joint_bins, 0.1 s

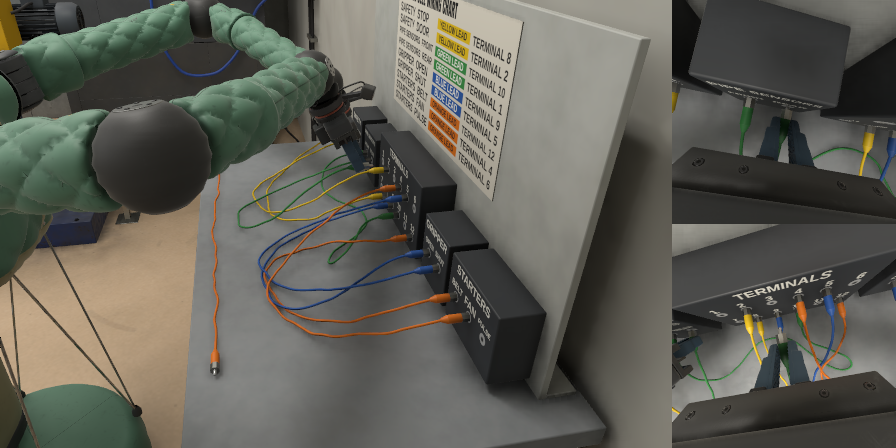R joints 103 27 -99 101 -104 76 -109, 845 23 160, 44 4 -90, 10 -100 0, 13. L joints 104 45 -109 102 -106 68 -112, 880 227 83, 43 4 -90, 9 -100 0, 13. Torso joints 581. Base. Camera 715 -967 600, 7 86 -51, 100 -9 0

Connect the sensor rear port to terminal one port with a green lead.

128 128 128 128 128 128 128 0 128 127 128 126 128 128 127 1 128 128 128 128
